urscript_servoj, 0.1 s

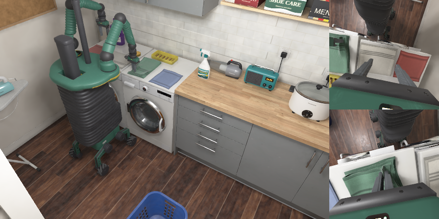R joints -5 38 -1 124 2 18 3, 410 -169 877, 0 0 -100, 0 100 0, 6. L joints -30 7 -28 110 4 64 1, 422 169 1139, 0 0 -100, 1 100 0, 76. Torso joints 700. Base. Camera -1198 -1541 2205, 64 40 -66, 54 -84 1
servoj([-0.0903, 0.6634, -0.0120, 2.1664, 0.0268, 0.3061, 0.0577]) # right
rq_move(240) # right
servoj([-0.5248, 0.1146, -0.4801, 1.9241, 0.0632, 1.1128, 0.0117]) # left
rq_move(79) # left
set_torso([0.700])
set_base([0.000, 0.000, 0.0000])

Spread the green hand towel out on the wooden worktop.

servoj([-0.0359, 0.5663, 0.0071, 2.1782, -0.0071, 0.3911, -0.0191]) # right
rq_move(242) # right
servoj([-0.5267, 0.1105, -0.4794, 1.9274, 0.0607, 1.1122, 0.0151]) # left
set_base([0.000, 0.000, 0.0001])
